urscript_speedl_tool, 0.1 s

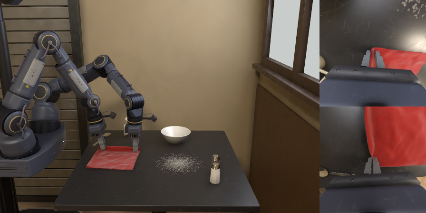R -269 604 1356, 19 98 -2, -8 0 -100, 3. L -115 606 1343, 0 100 0, -8 0 -100, 15. Camera 1365, 0 29 96, 100 1 0

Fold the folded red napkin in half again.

speedl(in_tool([0.000, 0.000, 0.000, 0.00, 0.00, 0.00]), a=5) # right
rq_move(255) # right
speedl(in_tool([0.067, 0.000, 0.008, 0.00, 0.00, 0.00]), a=5) # left
rq_move(220) # left
